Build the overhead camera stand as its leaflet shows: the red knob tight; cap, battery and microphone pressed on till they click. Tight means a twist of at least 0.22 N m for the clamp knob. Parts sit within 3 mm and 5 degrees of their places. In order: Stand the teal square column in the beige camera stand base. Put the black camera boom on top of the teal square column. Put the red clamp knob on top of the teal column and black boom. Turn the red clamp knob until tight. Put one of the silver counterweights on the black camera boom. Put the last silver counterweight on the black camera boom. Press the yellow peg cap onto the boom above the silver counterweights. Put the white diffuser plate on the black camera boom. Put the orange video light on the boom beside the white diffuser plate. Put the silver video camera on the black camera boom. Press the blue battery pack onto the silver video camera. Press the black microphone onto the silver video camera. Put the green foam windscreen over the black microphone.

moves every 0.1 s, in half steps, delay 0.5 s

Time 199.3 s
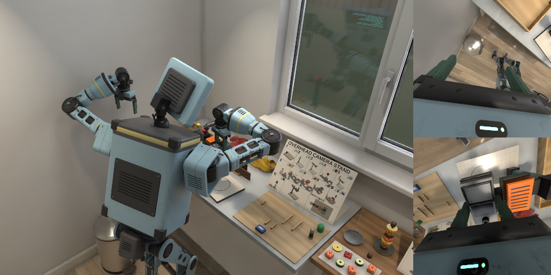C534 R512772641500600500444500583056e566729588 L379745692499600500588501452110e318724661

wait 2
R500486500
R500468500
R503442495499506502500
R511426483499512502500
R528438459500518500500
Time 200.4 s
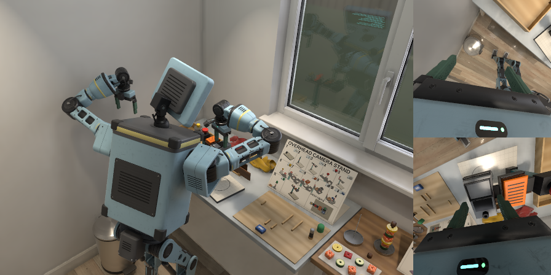C534 R513763640499600500447500585066e566724586 L379745692499600500588501452110e318724661

R553548440498534499500e519530409
R553554444498534499500e512526409
R553556447500534500500
R552558448500534500500
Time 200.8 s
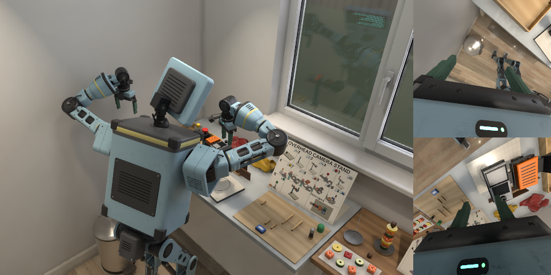C534 R522758626499600500465499594054e573724567 L379745692499600500588501452110e318724661

R552556448500534500500
R552556446500534500500
R551556443500534500500
R550558437498534499500
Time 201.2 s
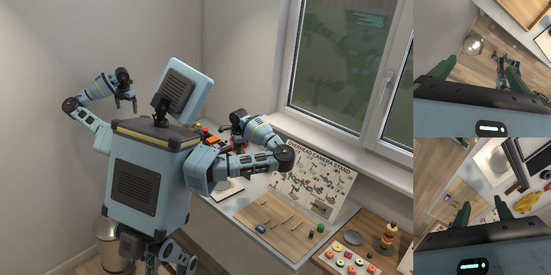C534 R534769612499600500491500600054e576730547 L379745692499600500588501452110e318724661

R548558433498534499500
R545556431500534500500
R541556426500532500500
R538558424498532499500
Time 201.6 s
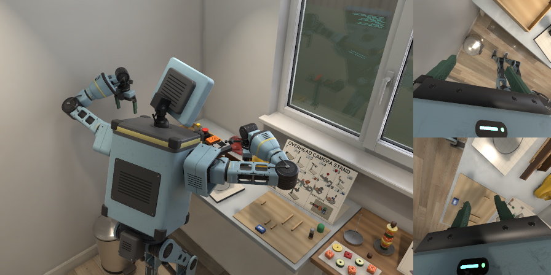C534 R546782600499600500517500598054e573736526 L379745692499600500588501452110e318724661

R532558425498530499500e455498428
R523560424500530500500
R515560425501528498500
R496560427501524498500
